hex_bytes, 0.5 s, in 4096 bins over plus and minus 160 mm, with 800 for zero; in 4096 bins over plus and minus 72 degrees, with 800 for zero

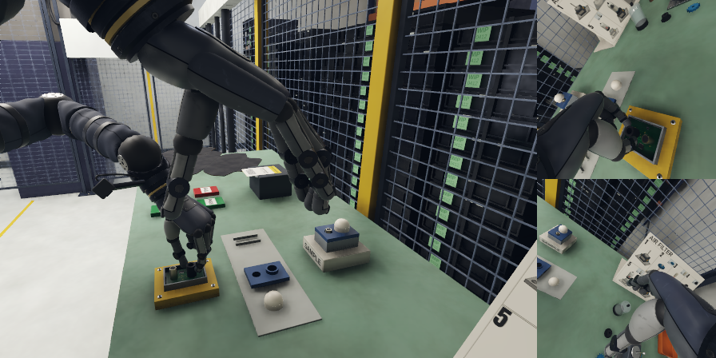R -22 105 245, 0 100 0, 97 0 25, 96, tips 15 -12 123, 21 106 124, 4 106 125, -13 107 122, -28 104 102. L -144 344 492, 0 100 0, -92 0 40, 9, tips 15 -29 124, 16 -62 125, 7 -45 64, -10 -41 58, -22 -41 53. Camera 390, 0 34 94, 100 0 0

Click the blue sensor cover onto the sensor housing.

80080080080080080000080080080080080080080080080080080080080080080071566E6848008026CFD8A80081C8017FB7C77FD7F581185E80580E8517FA810846
